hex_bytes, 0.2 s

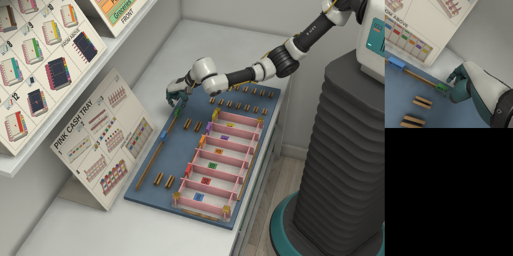R -84 1178 1329, -2 100 1, -92 -2 39, 10, tips 15 29 124, 15 65 126, 6 43 74, -10 40 66, -21 39 59. Base. Camera 1261, -2 70 71, 100 2 0

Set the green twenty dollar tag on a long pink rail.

7F97F8820800800800E4B800800800800800800800800800800800800800800800800800800
